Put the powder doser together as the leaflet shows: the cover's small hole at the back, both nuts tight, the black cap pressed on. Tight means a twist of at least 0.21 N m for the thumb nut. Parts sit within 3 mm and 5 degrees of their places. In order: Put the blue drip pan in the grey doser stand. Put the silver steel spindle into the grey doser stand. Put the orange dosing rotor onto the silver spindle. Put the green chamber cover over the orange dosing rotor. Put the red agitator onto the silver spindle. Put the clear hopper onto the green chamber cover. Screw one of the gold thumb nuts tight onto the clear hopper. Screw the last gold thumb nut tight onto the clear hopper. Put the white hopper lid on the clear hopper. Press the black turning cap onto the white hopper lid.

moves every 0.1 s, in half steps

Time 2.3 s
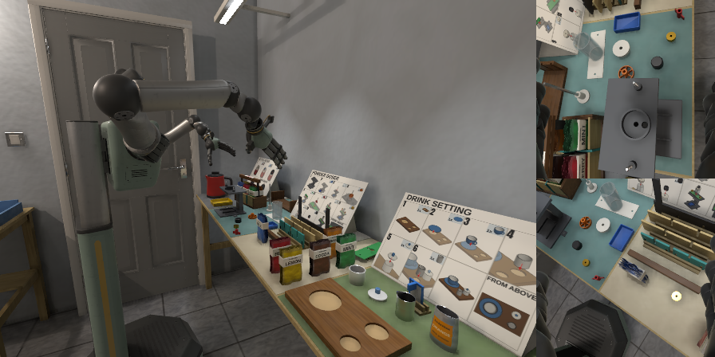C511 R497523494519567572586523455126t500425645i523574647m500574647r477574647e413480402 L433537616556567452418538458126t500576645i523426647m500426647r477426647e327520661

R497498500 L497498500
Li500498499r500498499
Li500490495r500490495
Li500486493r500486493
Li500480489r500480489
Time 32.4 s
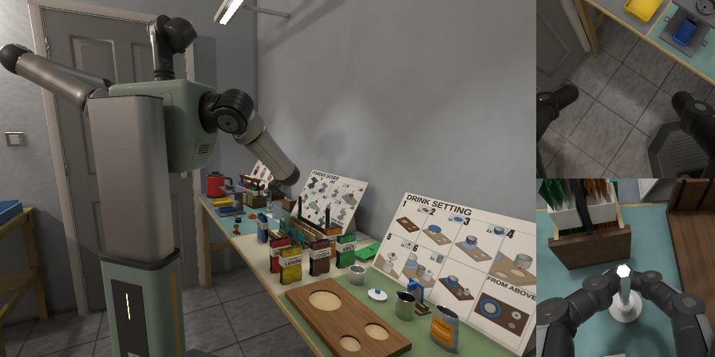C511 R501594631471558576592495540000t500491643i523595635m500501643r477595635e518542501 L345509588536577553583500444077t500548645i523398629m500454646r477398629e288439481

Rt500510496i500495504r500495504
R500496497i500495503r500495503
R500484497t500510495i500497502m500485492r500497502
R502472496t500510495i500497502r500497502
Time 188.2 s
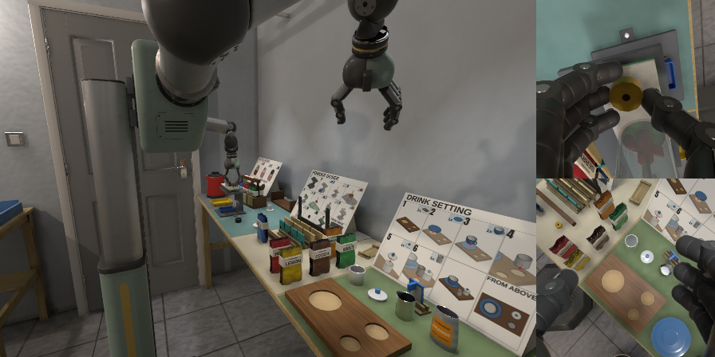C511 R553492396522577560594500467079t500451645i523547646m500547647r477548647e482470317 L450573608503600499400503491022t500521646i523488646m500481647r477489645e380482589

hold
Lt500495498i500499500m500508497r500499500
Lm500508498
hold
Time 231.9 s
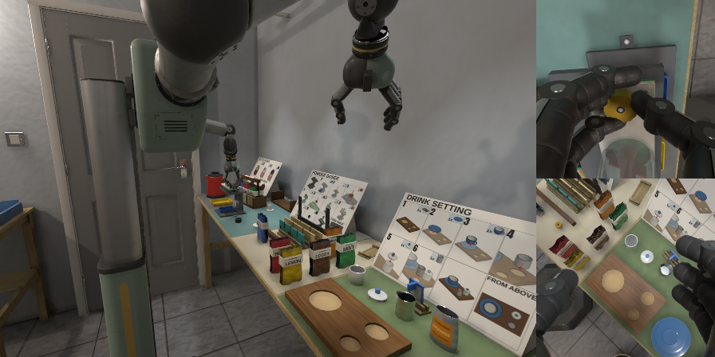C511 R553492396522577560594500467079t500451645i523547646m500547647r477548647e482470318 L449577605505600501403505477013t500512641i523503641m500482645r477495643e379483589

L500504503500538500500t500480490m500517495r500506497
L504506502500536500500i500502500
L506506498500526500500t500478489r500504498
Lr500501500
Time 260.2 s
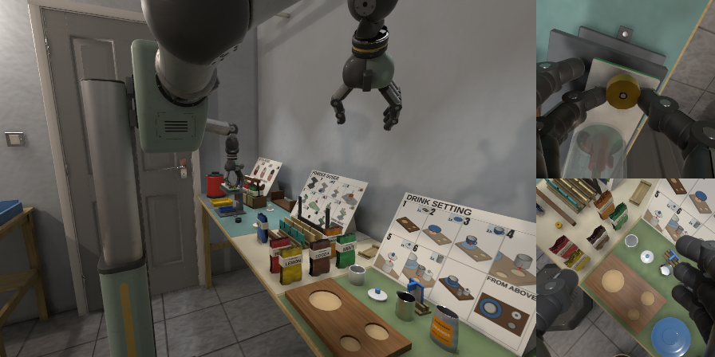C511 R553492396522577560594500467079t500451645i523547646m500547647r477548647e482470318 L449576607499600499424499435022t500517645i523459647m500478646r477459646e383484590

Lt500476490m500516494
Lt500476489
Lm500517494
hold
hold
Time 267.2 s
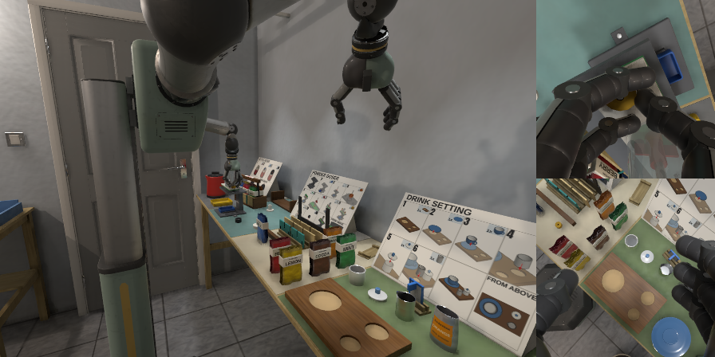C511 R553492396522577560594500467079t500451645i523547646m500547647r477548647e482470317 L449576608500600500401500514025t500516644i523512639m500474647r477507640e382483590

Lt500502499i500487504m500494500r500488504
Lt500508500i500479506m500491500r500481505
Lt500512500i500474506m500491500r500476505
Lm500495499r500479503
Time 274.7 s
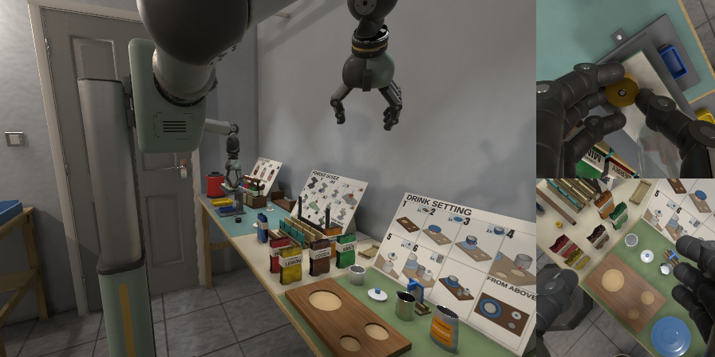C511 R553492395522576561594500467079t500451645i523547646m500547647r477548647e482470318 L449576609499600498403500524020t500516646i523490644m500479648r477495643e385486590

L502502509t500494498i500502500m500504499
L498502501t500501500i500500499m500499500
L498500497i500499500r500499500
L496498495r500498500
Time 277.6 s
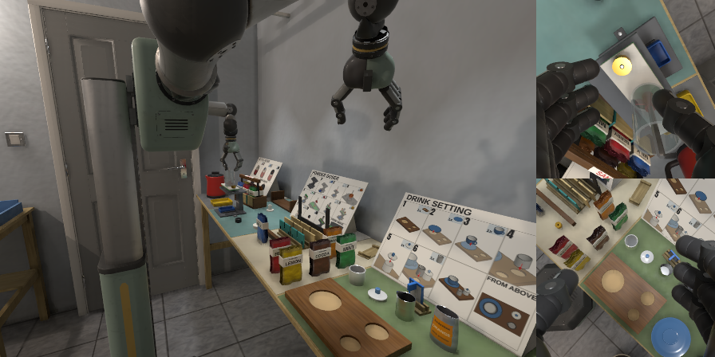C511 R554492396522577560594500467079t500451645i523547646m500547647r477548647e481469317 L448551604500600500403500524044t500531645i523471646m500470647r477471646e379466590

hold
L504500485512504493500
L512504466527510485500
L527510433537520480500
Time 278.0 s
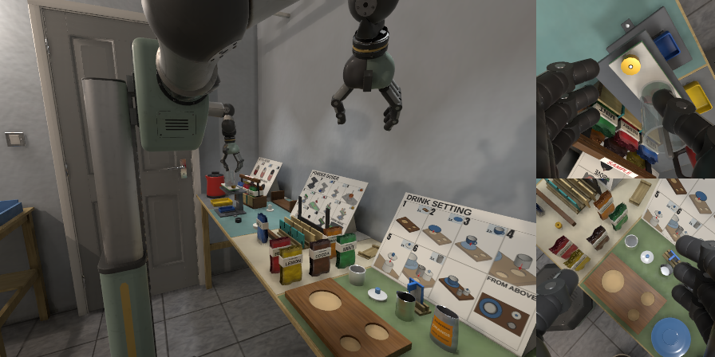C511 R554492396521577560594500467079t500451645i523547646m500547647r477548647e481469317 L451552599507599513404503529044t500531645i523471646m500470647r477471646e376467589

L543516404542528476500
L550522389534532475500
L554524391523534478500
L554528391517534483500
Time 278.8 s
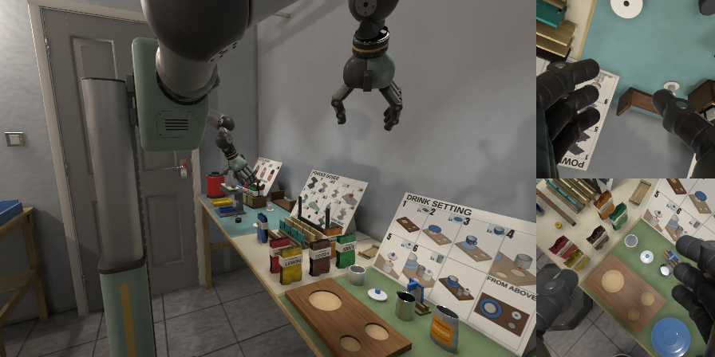C511 R554492396522577560594500467079t500451645i523547646m500547647r477548647e482469317 L474563553541588524432512572044t500531645i523471646m500470647r477471646e403470594

L553530396493536500500
L554530395490534507500
L556530397490534510500
L556530397491534514500e623514461
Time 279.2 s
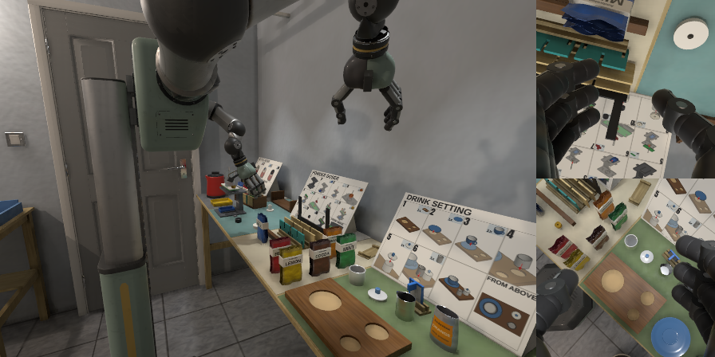C511 R554492396522577560594500467079t500451645i523547646m500547647r477548647e481469317 L487570530540591508452514587044t500531645i523471646m500470647r477471646e428475590

L553532396491534519500e625512450
L556532397492534523500e624510436
L554534398495532526500
L552544402497530530500
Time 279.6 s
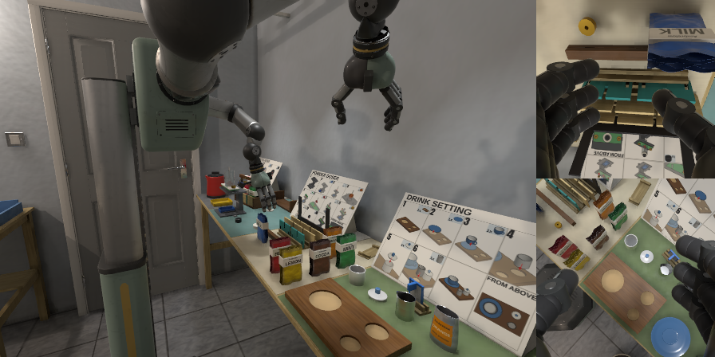C511 R554492396522577560594500467079t500451645i523547646m500547647r477548647e481469317 L499578507522597496473510596044t500531645i523471646m500470647r477471646e456478576

L548558410499528528500
L537580428501524524500
L526594448500516520500e553552416
L515584469501510514500
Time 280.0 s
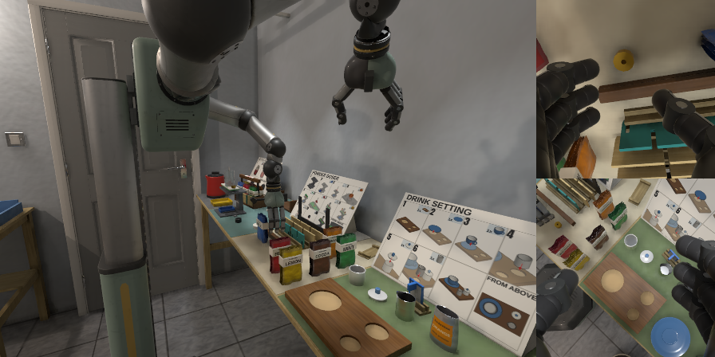C511 R554492396521577560594500467079t500451645i523547646m500547647r477548647e481469317 L506594493504600494486507599044t500531645i523471646m500470647r477471646e473488556

L508562484502506509500
L502532493
L499510498
hold
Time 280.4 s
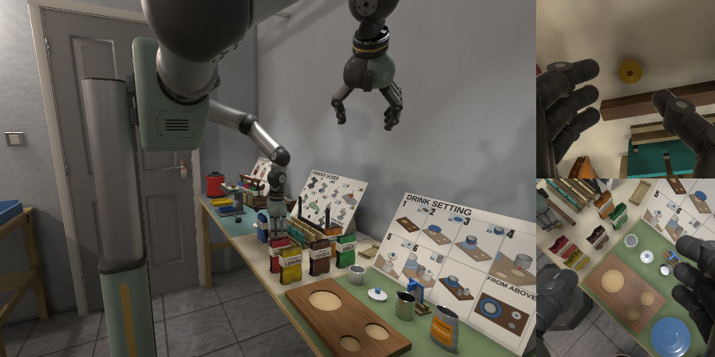C511 R554492396522577560594500467079t500451645i523547646m500547647r477548647e481469317 L508603490500600495488505599044t500531645i523471646m500470647r477471646e476493549

hold
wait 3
L497498502
hold
hold
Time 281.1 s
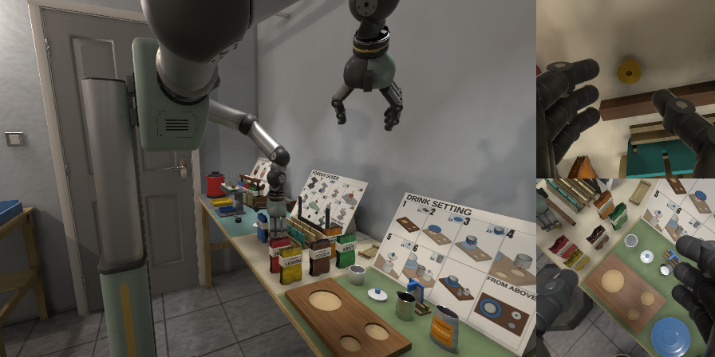C511 R554492396521577560594500467079t500451645i523547646m500547647r477548647e481469317 L508603491500600495488505599044t500531645i523471646m500470647r477471646e476493549

hold
L498494501500514500500
L498490501500532500500
L498488501502548499500
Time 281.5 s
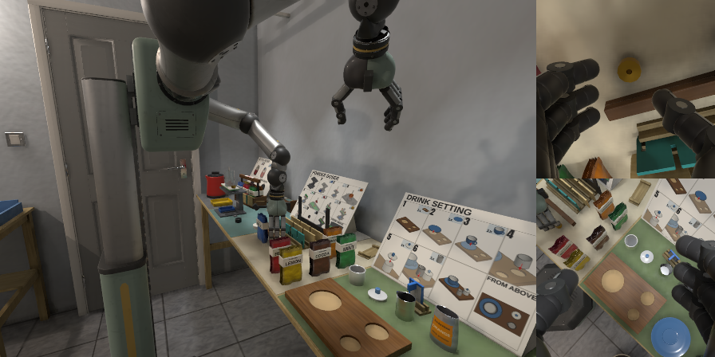C511 R554492396521577560594500467079t500451645i523547646m500547647r477548647e481469317 L508602491500600495504505600044t500531645i523471646m500470647r477471646e476491549

L498488501503562498500
L498490501502568499500e520470480
L500492503502568499500e519468481
L498492501502566499500e517474480
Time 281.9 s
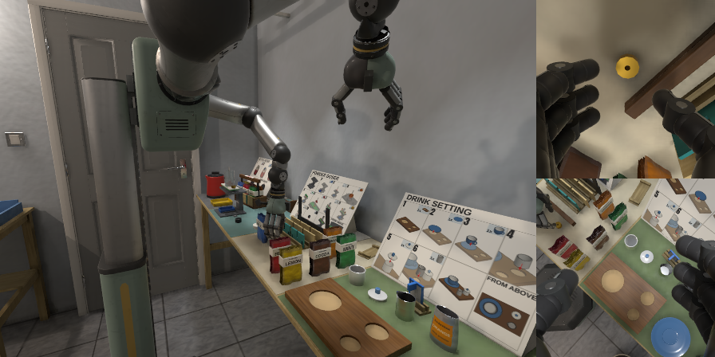C511 R554492396522577560594500467079t500451645i523547646m500547647r477548647e481469317 L508600491499600497552503586044t500531645i523471646m500470647r477471646e480485546

L497494500502568499500e516474481
L498494501500568500500
L498494501500568500500
L498496501501568502500e510486483
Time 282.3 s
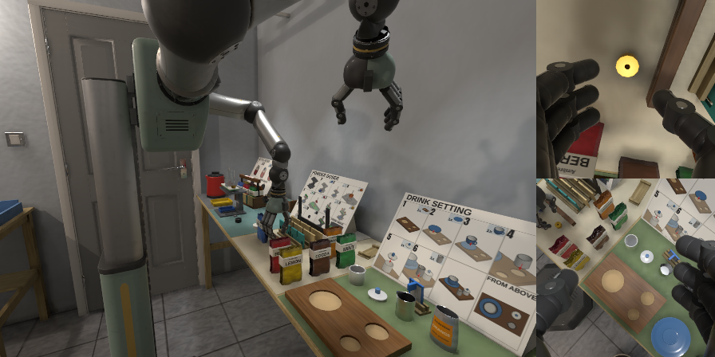C511 R554492396521577560594500467079t500451645i523547646m500547647r477548647e481469317 L508599491498600498584503555044t500531645i523471646m500470647r477471646e483480543

L500498500501568502500e507498485
L500500503500566500500
L498500501500568500500e504502489
L498500501501568502500e503506490
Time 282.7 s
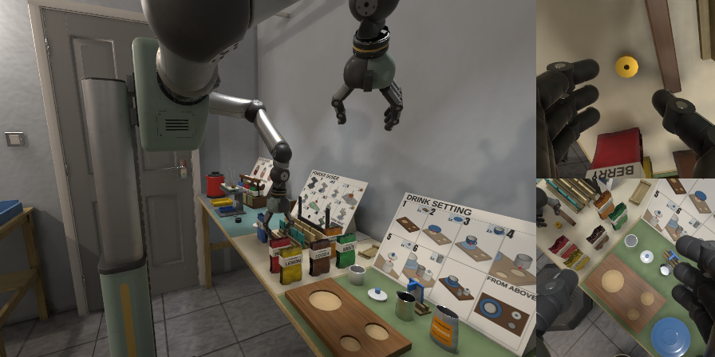C511 R554492396521577560594500467079t500451645i523547646m500547647r477548647e481469317 L508599491496600501600504499044t500531645i523471646m500470647r477471646e484479540

L498502501501568502500e501512492
L498504501500566503500
L498508501500564503500e500516493
L500512500498554501500e500518493
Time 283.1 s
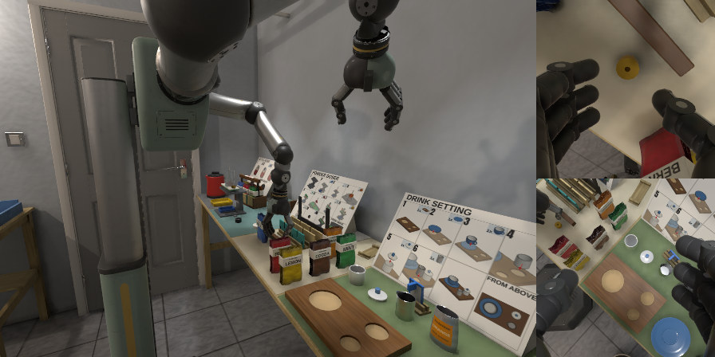C511 R554492396522577560594500467079t500451645i523547646m500547647r477548647e481469317 L509601491495600503588506453044t500531645i523471646m500470647r477471646e484481539

L498514501498540501500
L498508501500520500500
hold
hold
hold
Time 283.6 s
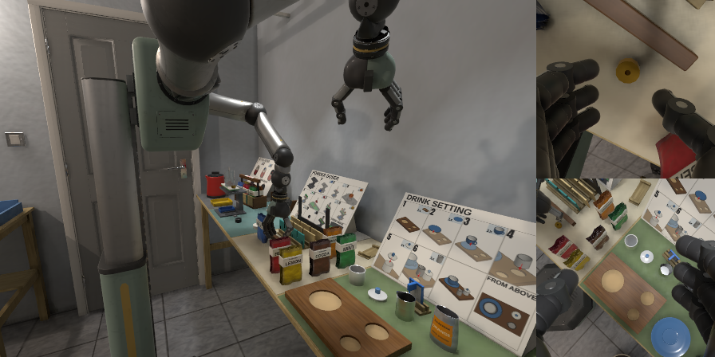C511 R554492396521577560594500467079t500451645i523547646m500547647r477548647e481469317 L509603491495600504581506441044t500531645i523471646m500470647r477471646e484482537

L497506500500510500500e497514500
L497514500500524500500e496524498
L494526499500536500500e495528494
L493534498499544498500e494534492
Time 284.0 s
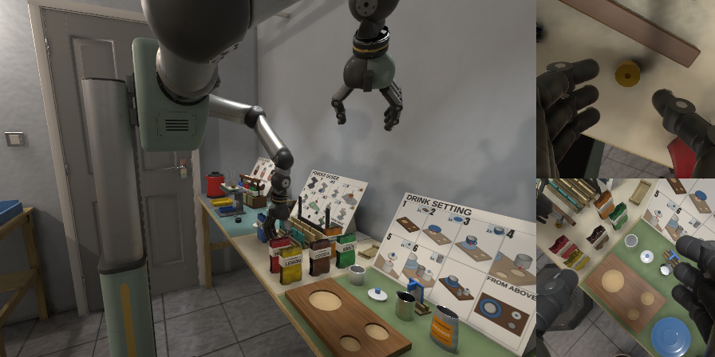C511 R554492396521577560594500467079t500451645i523547646m500547647r477548647e481469317 L509605491496600504573506432044t500531645i523471646m500470647r477471646e484486537

L495538496499538498500e494534489
L496540498500526500500e493538488
L497538500500512500500e490542490
L496532501e490534493
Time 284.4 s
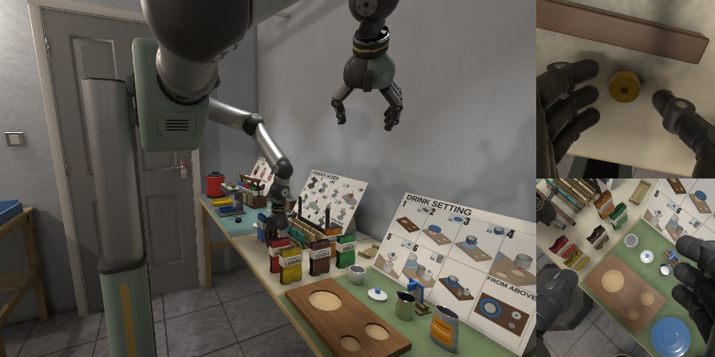C511 R554492396521577560594500467079t500451645i523547646m500547647r477548647e481469317 L508615490497600505554506416044t500531645i523471646m500470647r477471646e482494535

L497518502
hold
hold
hold
L497500500t500498500i500501500m500502500r500501500
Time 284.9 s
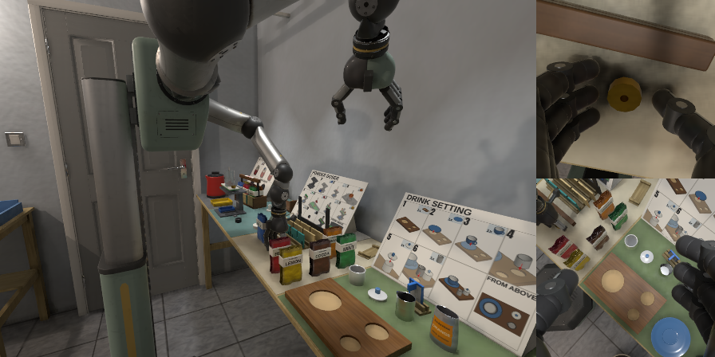C511 R554492396522577560594500467079t500451645i523547646m500547647r477548647e481469317 L508617490497600505554506416044t500531645i523471646m500470647r477471646e481497535

L496502501t500495500i500505500m500506500r500505500
Lt500492500i500508500m500509500r500508500
Lt500489500i500510500m500511500r500510500
Lt500497499i500501500m500502499r500501500
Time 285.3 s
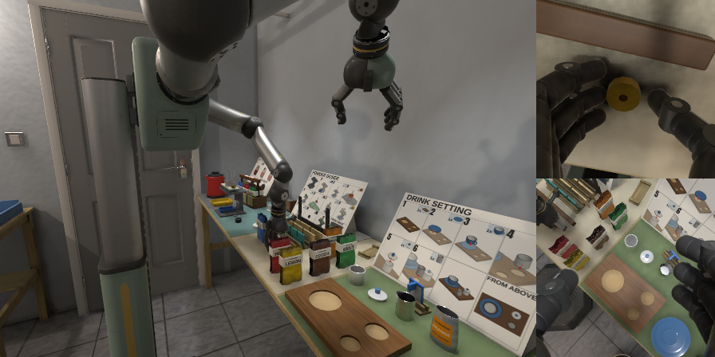C511 R554492396522577560594500467079t500451645i523547646m500547647r477548647e481469317 L508617490497600504554505416033t500527645i523476646m500476647r477476646e481497535

Lt500489497i500504499m500506498r500504499
Lt500478491i500511497m500512496r500511497
Lt500471487i500516495m500517495r500517495
Lm500518494
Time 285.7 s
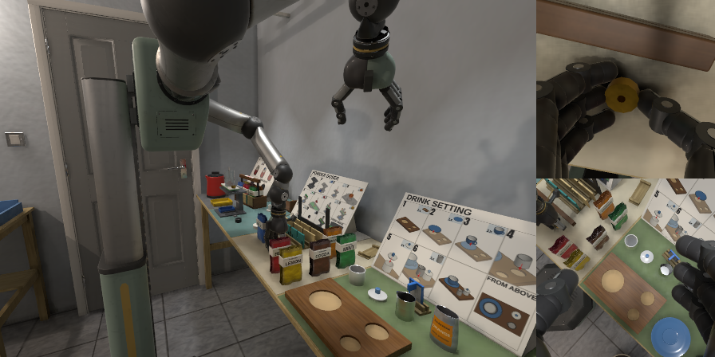C511 R554492396521577560594500467079t500451645i523547646m500547647r477548647e481469317 L508618490497600504554505416021t500515642i523487644m500477647r477488644e481497535

Lt500479491i500509497m500525491r500509497
L498496501t500485493i500504499m500531488r500503499
L497480500t500488495i500500501m500527491r500501500
L497460500t500490496i500496502m500523493r500498501
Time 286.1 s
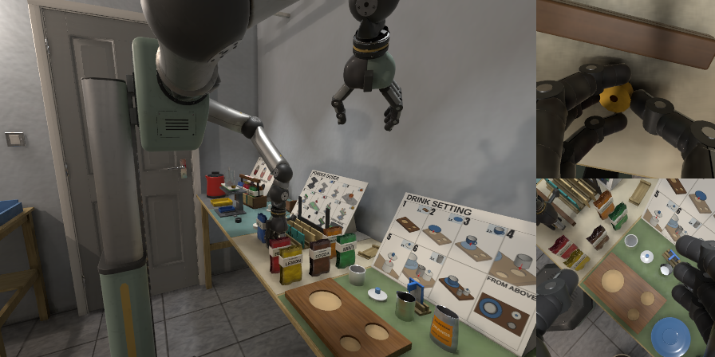C511 R554492396521577560594500467079t500451645i523547646m500547647r477548647e481469317 L508616490497600504554505416021t500512641i523495642m500473648r477496641e481496535

L498434501t500492498i500495503m500522494r500497502
L498420501t500494498m500521494r500496502
L498444501t500495499m500520495r500496502
Lt500496499i500497501m500518495r500496502
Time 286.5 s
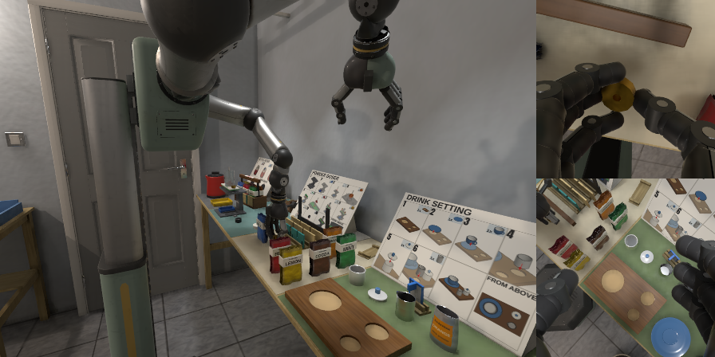C511 R554492396521577560594500467079t500451645i523547646m500547647r477548647e481469317 L508603490497600504554505416022t500515643i523491644m500475648r477492643e482487540

Lt500497499i500497501m500516495r500496501
L498498501500502500500t500497499i500496501m500514496
Lt500498499m500513496r500497501
L497494502m500514495
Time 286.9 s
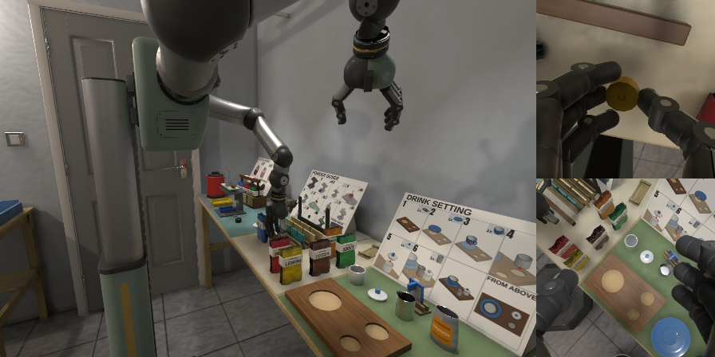C511 R554492396521577560594500467079t500451645i523547646m500547647r477548647e481469317 L508602490497600505554505416022t500518645i523487645m500478648r477488645e482487540

L496474508499498496500t500495498m500514495
L493446518498494491500t500492498i500501500m500514496r500501500
L486418535500492487500t500489496i500502499m500514495r500502499
L481400551501488482500t500488496i500503499r500503499
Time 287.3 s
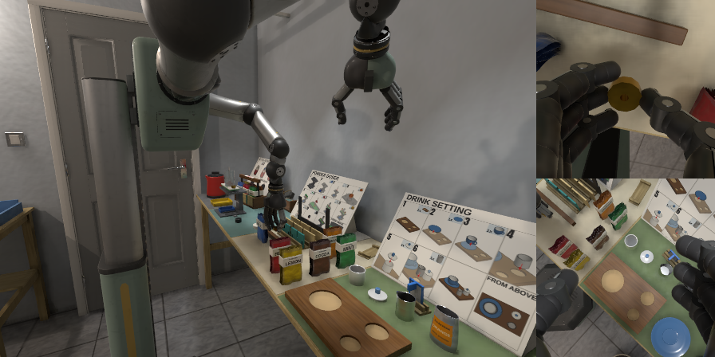C511 R554492396521577561594500467079t500451645i523547646m500547647r477548647e481469317 L507592494503600504557502418022t500520645i523487645m500480647r477488645e480480548

L469410570503484478500t500488496m500515495
L460426587505480476500t500489496
L452440597508478477500
L449444602511476474500t500491497i500499500m500513496r500499500e433458571
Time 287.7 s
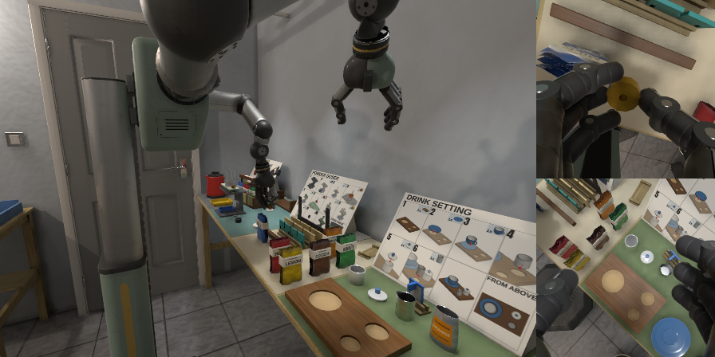C511 R554492396521577561594500467079t500451645i523547646m500547647r477548647e481469317 L500574512520598510568494427022t500519645i523489644m500479647r477490644e468468567

Re504502502 L449446600511476474500t500492497e429458562
L450446601511476474500e416464562
Re507504502 L449448602509476476500t500493498m500514496e406470562
L452446603509478476500t500492497e400472559
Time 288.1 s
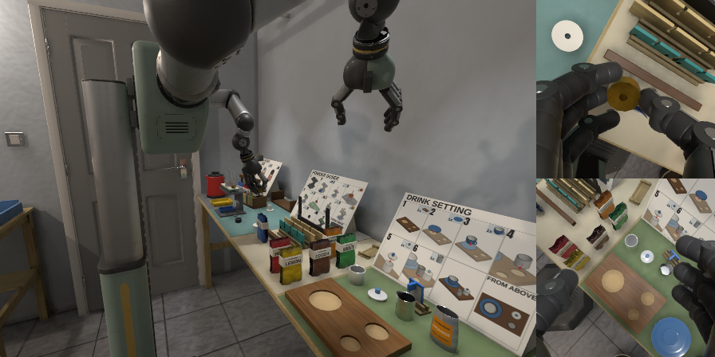C511 R554492396521577561594500467079t500451645i523547646m500547647r477548647e482470317 L489563535535591522578484439022t500519645i523488644m500479647r477489644e449460581

L450450601511478477500m500515495e392482552
L448456601511476482500e383492544
L459464585509480488500e401492531
L469476563506486495500e413526524
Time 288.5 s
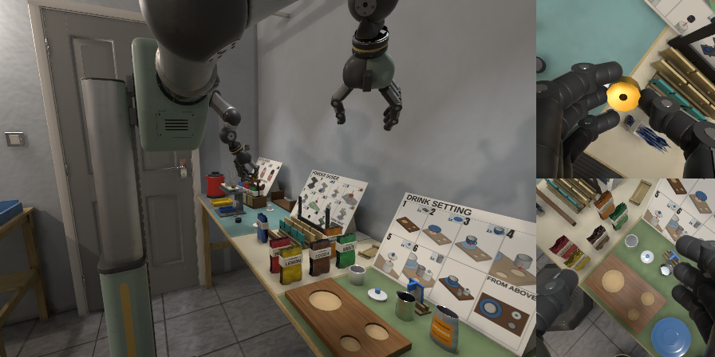C511 R553492396522577560594500467079t500451645i523547646m500547647r477548647e481469317 L480553556543584534584477451022t500519645i523488644m500479647r477489644e424457591

L474482556507486500500e411562518
Re503498500 L470480564507484500500e414552511
L457474586510480500500e411502501
L449470600510478500500e403482500
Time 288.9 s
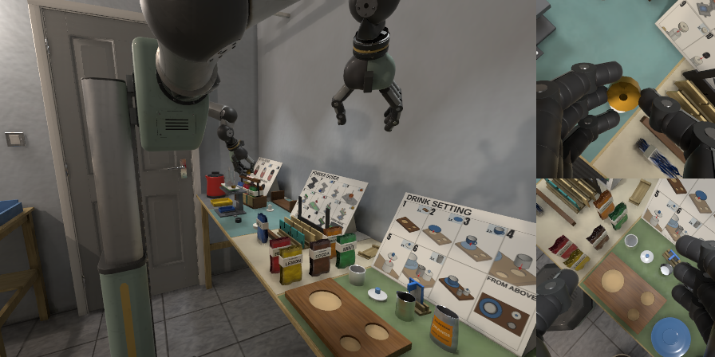C511 R554492396521577560594500467079t500451645i523547646m500547647r477548647e481469317 L473549571538582543589479460022t500519645i523488644m500479647r477489644e404465594

L448462605512476499500
L447466606511474502500
L448468608511474502500
L448472608508474501500
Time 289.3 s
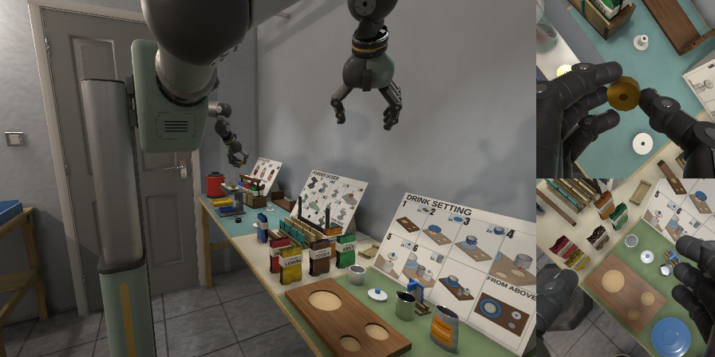C511 R553492396522577560594500467079t500451645i523547646m500547647r477548647e482470317 L461541594529578556595482476022t500519645i523488644m500479647r477489644e382466591

L446478609502476506500
L445484610496478508500
L444494609490480510500
L442504610482480513500
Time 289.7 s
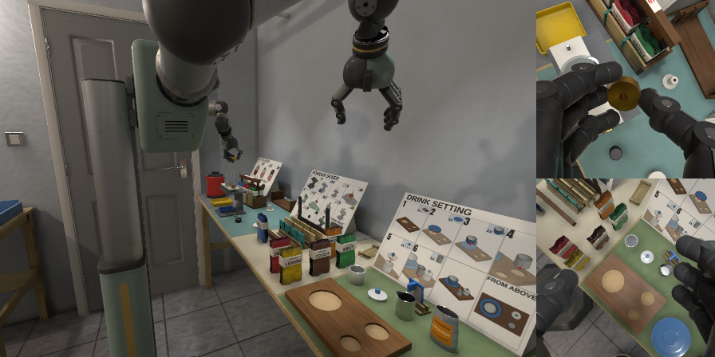C511 R554492396521577560594500467079t500451645i523547646m500547647r477548647e482470318 L450538618515581557599487493022t500519645i523488644m500479647r477489644e368470586

L442516607473482515500
L445528598463484515500
L452540583456486515500
L461548561452488516500e576472529
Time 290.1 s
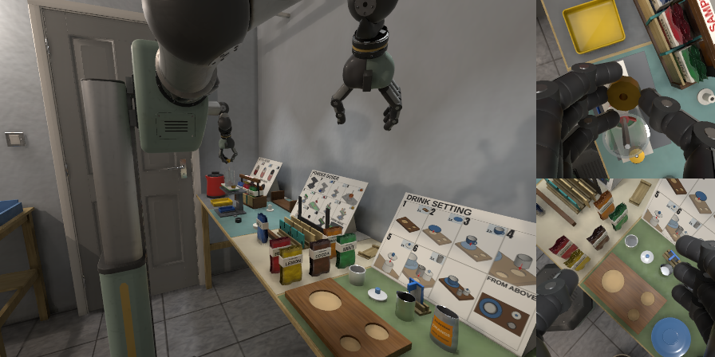C511 R554492396522577560594500467079t500451645i523547646m500547647r477548647e482470318 L439543638501592538600497506022t500519645i523488644m500479647r477489644e373468588

Re495490496 L477554529451494514500e596468529
L492556503456496510500e601478522
L500556487470498507500e579494513
L504550482485500503500e549508506
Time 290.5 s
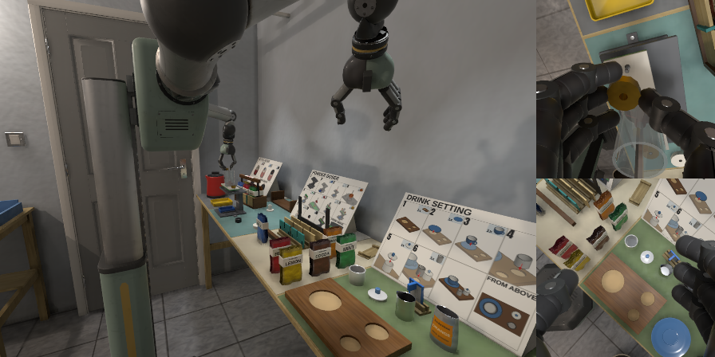C511 R554492396522577560594500467079t500451645i523547646m500547647r477548647e481469317 L435558642490599502599510508022t500519645i523488644m500479647r477489644e392464593

L500528487
L495508494500498500500
L496498498
L499498498500500500500
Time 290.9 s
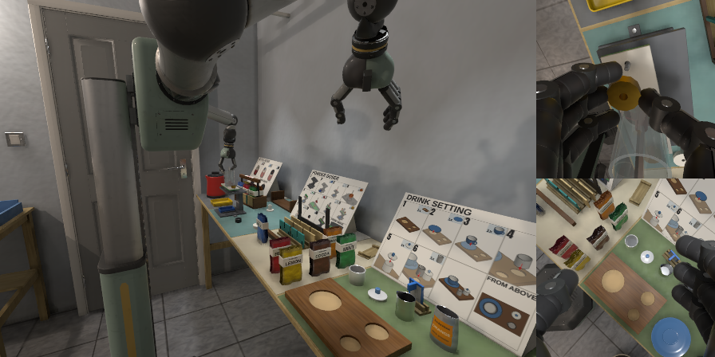C511 R553492396522577560594500467079t500451645i523547646m500547647r477548647e481469317 L435562640489599500599511509022t500519645i523488644m500479647r477489644e394465593

hold
L499502498
L496518498
L494532499502500499500
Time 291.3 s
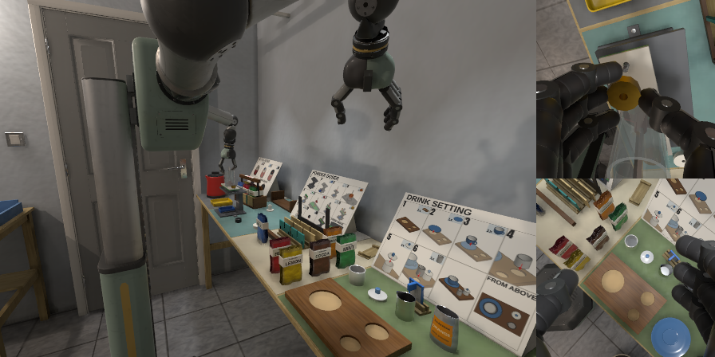C511 R554492396521577560594500467079t500451645i523547646m500547647r477548647e481469317 L436564640489599499599511508022t500519645i523488644m500479647r477489644e395465593

L494536499
L496532498503500500500
L499524498
L499516498
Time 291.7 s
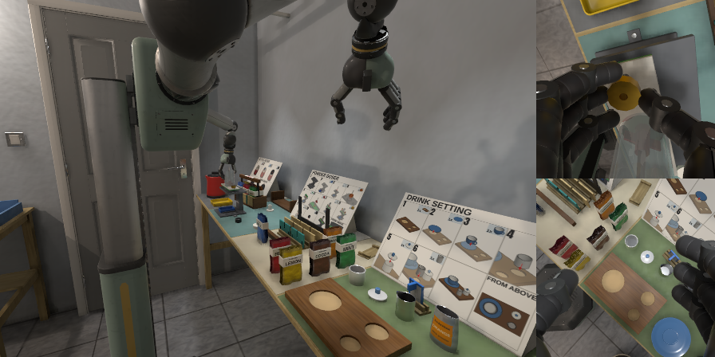C511 R553492396522577560594500467079t500451645i523547646m500547647r477548647e481469317 L435571640489599501599511509022t500519645i523488644m500479647r477489644e396467593

L499512498
L498508497
L498506497m500516494
Lt500491497i500501500r500501500
